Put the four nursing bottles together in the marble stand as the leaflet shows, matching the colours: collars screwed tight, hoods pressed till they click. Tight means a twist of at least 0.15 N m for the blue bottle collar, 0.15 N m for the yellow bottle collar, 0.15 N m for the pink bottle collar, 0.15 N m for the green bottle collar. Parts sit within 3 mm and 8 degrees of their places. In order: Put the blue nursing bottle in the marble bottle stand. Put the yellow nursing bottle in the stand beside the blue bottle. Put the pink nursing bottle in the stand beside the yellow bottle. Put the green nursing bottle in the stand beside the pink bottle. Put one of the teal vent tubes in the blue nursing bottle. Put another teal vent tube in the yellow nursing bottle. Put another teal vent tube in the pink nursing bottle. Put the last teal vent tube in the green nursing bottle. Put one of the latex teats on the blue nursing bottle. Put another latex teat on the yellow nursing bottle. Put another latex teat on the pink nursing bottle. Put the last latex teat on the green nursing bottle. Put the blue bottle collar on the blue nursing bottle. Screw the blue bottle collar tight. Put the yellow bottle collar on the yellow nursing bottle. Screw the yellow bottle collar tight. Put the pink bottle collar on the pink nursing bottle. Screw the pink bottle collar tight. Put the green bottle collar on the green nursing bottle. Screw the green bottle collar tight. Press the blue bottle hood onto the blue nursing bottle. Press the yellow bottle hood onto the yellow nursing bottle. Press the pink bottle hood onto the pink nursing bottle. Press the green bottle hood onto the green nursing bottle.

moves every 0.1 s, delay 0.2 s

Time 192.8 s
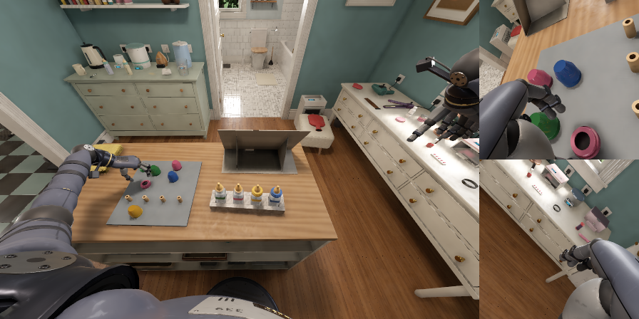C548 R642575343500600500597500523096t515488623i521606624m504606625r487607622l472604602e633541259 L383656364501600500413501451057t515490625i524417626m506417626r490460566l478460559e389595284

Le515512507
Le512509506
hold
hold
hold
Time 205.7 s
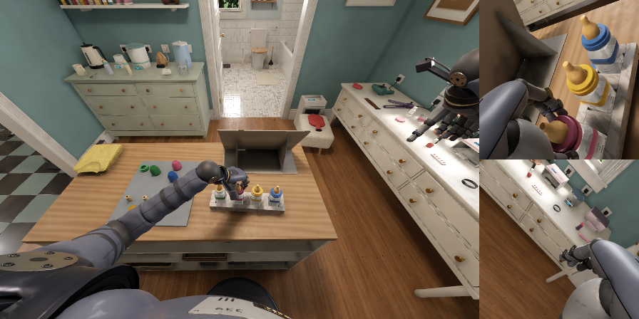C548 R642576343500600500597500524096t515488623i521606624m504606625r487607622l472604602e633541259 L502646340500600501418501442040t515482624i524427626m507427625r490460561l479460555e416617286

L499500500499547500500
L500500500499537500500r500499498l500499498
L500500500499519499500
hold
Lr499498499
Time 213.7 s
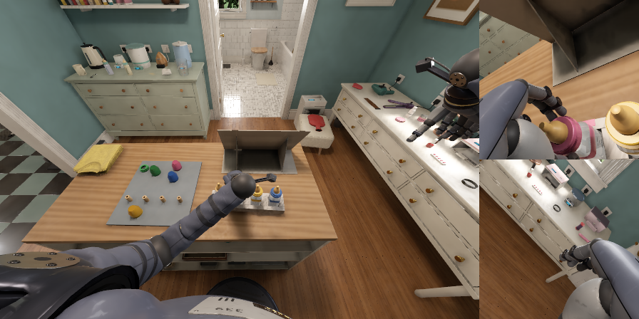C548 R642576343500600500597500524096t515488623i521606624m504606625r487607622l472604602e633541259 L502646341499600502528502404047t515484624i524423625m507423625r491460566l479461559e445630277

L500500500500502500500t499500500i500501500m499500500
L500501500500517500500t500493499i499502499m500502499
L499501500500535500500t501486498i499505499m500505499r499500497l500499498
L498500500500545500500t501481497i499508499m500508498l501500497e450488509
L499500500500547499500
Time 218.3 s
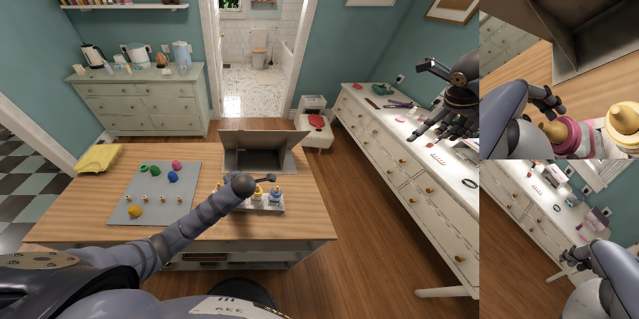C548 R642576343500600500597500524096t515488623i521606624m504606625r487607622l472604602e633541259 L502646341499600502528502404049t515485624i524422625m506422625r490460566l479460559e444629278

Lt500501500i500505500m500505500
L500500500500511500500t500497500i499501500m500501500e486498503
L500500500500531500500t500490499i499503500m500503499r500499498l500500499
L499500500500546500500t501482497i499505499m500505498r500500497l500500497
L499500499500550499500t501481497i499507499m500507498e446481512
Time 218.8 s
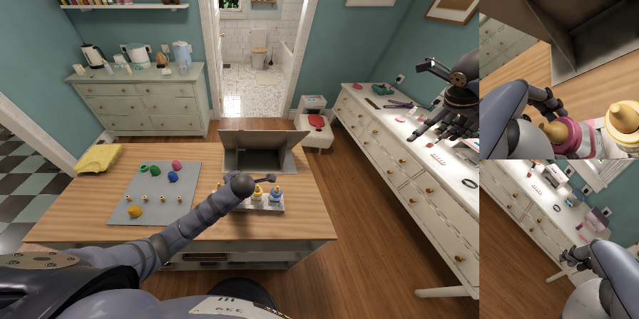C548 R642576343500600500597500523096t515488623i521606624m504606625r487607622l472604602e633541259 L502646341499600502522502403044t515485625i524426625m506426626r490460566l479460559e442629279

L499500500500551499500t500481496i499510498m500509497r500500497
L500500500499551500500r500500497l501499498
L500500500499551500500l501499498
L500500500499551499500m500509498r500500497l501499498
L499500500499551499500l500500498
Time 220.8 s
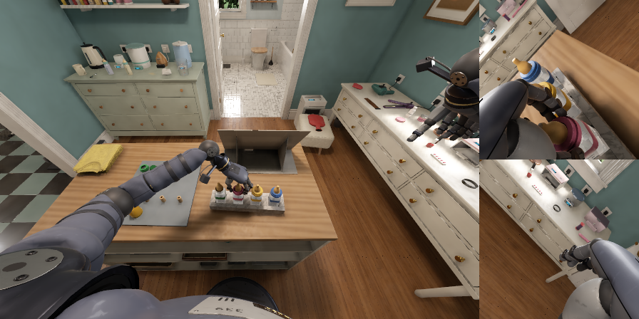C548 R642575343500600500597500523096t515488623i521606624m504606625r487607622l472604602e633541259 L502646340502600500403502523043t523483624i523425625m505425625r490459557l479459551e415604302

L496464500500495500500t495504500r500501506l500502505
L487466505500489500500t496501500i501498500r500501504
L471473511500484500500t497500500
L457482516499480500500r500500502l500500502
L448491519499477500500r500500502
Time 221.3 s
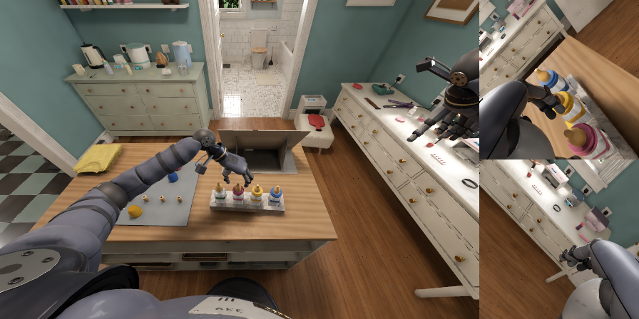C548 R642575343500600500597500524096t515488623i521606624m504606625r487607622l472604602e633541259 L499631341502600500401502515057t517489624i523418625m506417625r490460562l478461556e411599304

L444497521500475500500r500500502l501500502
L443502522500474500500r500500502l501500502
L443505522500474500500r500500502
L443507522500475501500
L443508521500475501500
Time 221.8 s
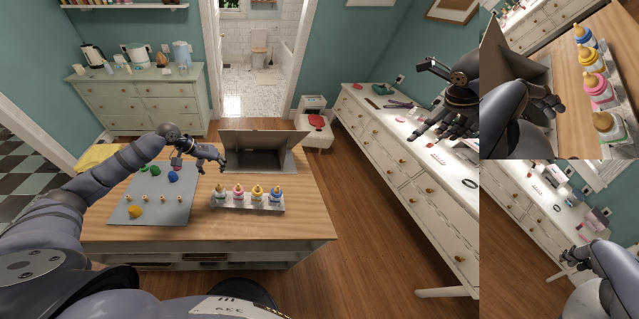C548 R642575343500600500597500524096t515488623i521606624m504606625r487607622l472604602e634541259 L472627351502600500404502472058t515490624i524417625m506417625r490460565l479461558e392592293

L444509521500475500500
L444510522500475500500
L444510522500474500500
L444511521500474501500
L444512521500475501500
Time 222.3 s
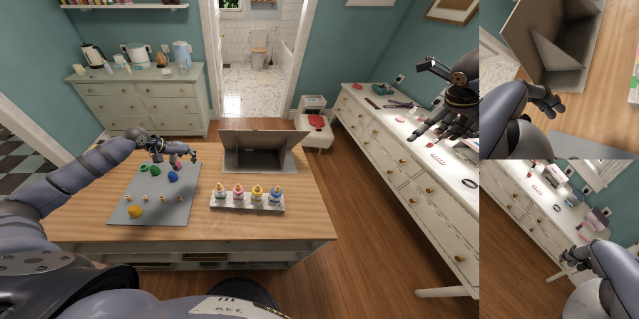C548 R642575343500600500597500524096t515488623i521606624m504606625r487607622l472604602e633541259 L442631363502600500427501432058t515490624i524417625m506417625r490460566l479461559e380583281

L444512522500475501500
L444512522500475501500
L445513521501474500500e501501502
L445515521501474500500e504504505
L445515521500475501500
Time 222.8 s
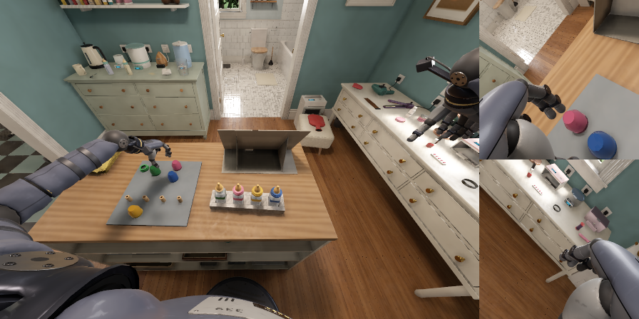C548 R642575343500600500597500524096t515488623i521606624m504606625r487607622l472604602e633541259 L411637375501600500467501406058t515490624i524417625m506417625r490460566l479461559e377580277

L446516521500475501500
L449519521500475501500
L452523520500476501500
L464525515500480501500
L479524508500485501500
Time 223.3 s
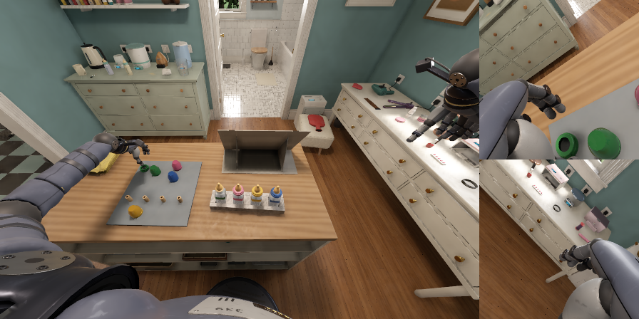C548 R642576343500600500597500524096t515488623i521606624m504606625r487607622l472604602e634541259 L382646386501600501514501401058t515490624i524417625m506417625r490460566l479461559e382586282

L492517504501491501500
L499508502
L501501500500499501500
hold
hold
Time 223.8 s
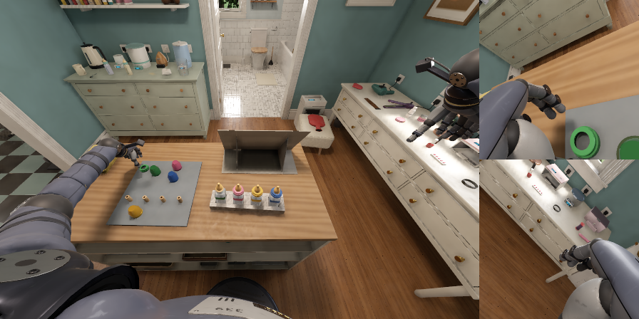C548 R642576343500600500597500523096t515488623i521606624m504606625r487607622l472604602e633541259 L370656390500600501537501407058t515490624i524417625m506417625r490460566l479461559e389591289

L500500501
Le505509500
Le509516499
Le511517499
Le512515500
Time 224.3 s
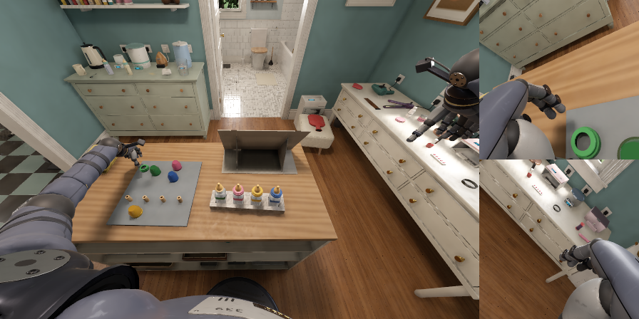C548 R642576343500600500597500524096t515488623i521606624m504606625r487607622l472604602e634541259 L371656390500600501537501407058t515490624i524417625m506417625r490460566l479461559e390592289

Le514515501
Le515515502
Le515514503
L500500500e516513504
Le517512505
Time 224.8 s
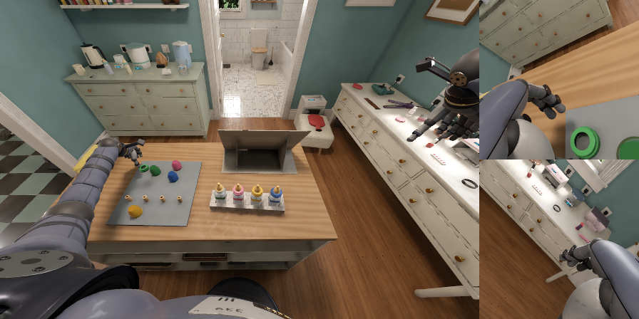C548 R642575343500600500597500524096t515488623i521606624m504606625r487607622l472604602e633541259 L371656390500600501537501407058t515490624i524417625m506417625r490460566l479461559e397601289

L500500500e516510505
Le509505503
hold
hold
L500510500
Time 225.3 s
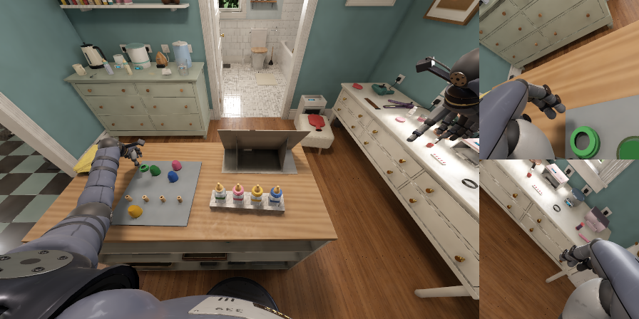C548 R642575343500600500597500524096t515488623i521606624m504606625r487607622l472604602e633541259 L371656390500600501537501407058t515490624i524417625m506417625r490460566l479461559e404606292

L500520500
L500527500500499500500
L500527500
L501523500
L500516500
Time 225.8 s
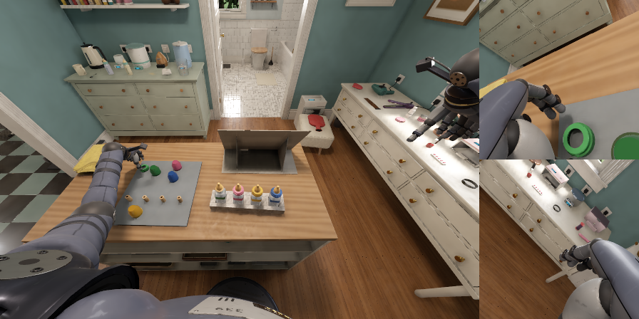C548 R642575343500600500597500524096t515488623i521606624m504606625r487607622l472604602e633541259 L370663390500600501537501407058t515490624i524417625m506417625r490460566l479461559e406606293

hold
L500502500
hold
hold
Lt500496500i500504500m500504500
Lt500495500i500505500m500505500
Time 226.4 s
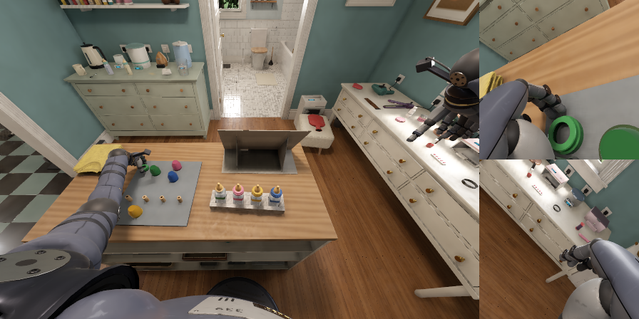C548 R642575343500600500597500523096t515488623i521606624m504606625r487607622l472604602e633541259 L371671390500600501538501407058t515490624i524417625m506417625r490460566l479461559e408606295

Li500505500m500505500
Lt500496500i500505500m500505500
Lt500496500i500505500m500505500
Lt500496500i500505500m500505500
Lt500496500i500505500m500505500
Lt499500500i500501500m500501500
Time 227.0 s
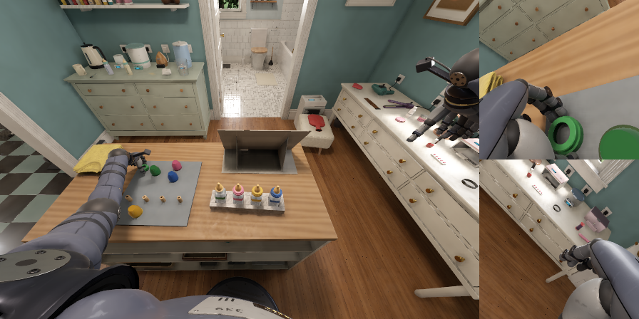C548 R642575343500600500597500523096t515488623i521606624m504606625r487607622l472604602e633541259 L371671390500600501538501407045t515484624i524424626m506424625r490460566l479461559e408606295

Lt500495499i499502499m500502499r500500499
Lt500490498i499504499m500503498r500500497l500500498
Lt501487498i499506499m500505498
Lr500500497l501500497
Li499507499m500506499r500500497
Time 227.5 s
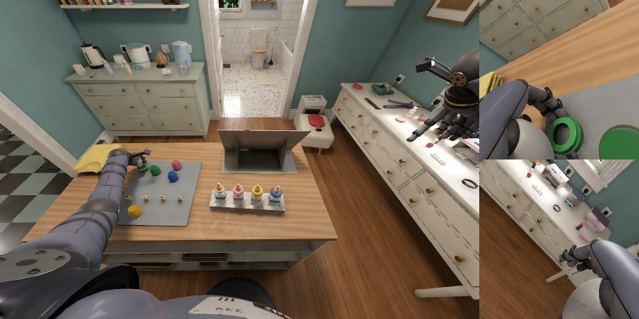C548 R642575343500600500597500524096t515488623i521606624m504606625r487607622l472604602e633541259 L371671390500600501538501407042t515483624i524426625m506426625r490460564l479461558e408606295

Ll501499497
Lr500500497
L500498500
L500487500r500500497l500500498
L501475499
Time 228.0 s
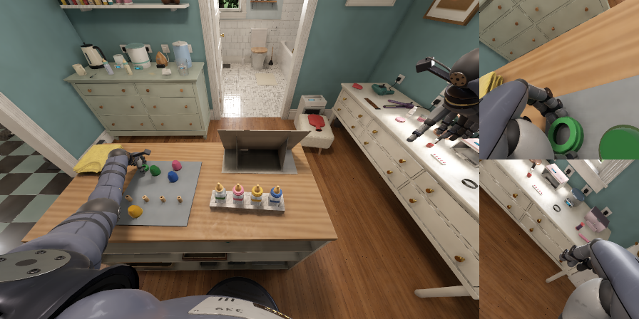C548 R642575343500600500597500524096t515488623i521606624m504606625r487607622l472604602e633541259 L371671390500600501538501407041t515483624i523427625m506427625r490460560l479460554e408606295

L509466499
L519463498500499500500i500506499r500499498l500499498
L533466496
L545472494500498500500
L551476491r499499499l500499499
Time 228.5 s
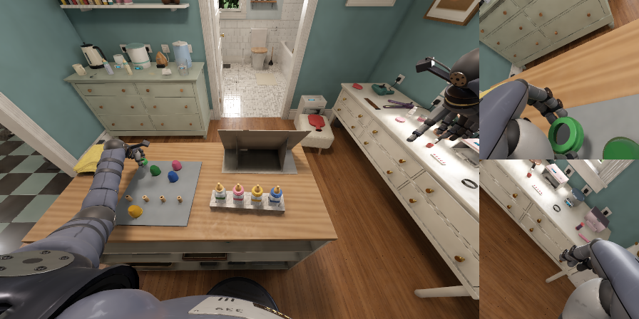C548 R642575343500600500597500523096t515488623i521606624m504606625r487607622l472604602e634541259 L376655390499600501539501408041t515483624i524427625m506427625r490459557l479460552e406608290

L552479489500499499500
L552480487500499499500
L552481486499499499500r500498499
L552482484499499500500
L552482483499498500500
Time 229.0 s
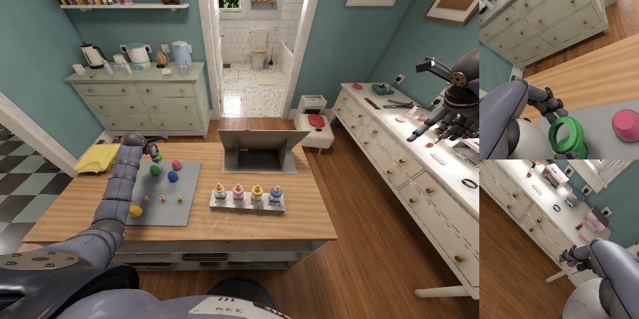C548 R642575343500600499597500523096t515488623i521606624m504606625r487607622l472604602e633541259 L406642383499600502541502409041t515483624i524427625m506427625r490458556l478458551e413618283

L551483482
L551483480499499499500
L551484478499499499500
L550484478499499500500
L550484477500499500500
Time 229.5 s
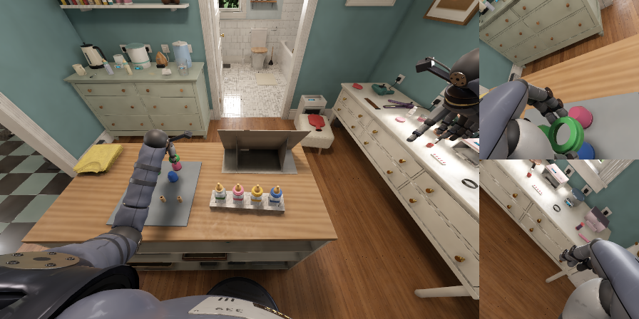C548 R642576343500600499597500523096t515488623i521606624m504606625r487607622l472604602e633541259 L430633374499600502544502410041t515483624i524427625m506427625r490457555l478458550e421622282

L550485475500499500500
L550487473499499500500
L549489472499498500500
L548491471
L547494469499499499500
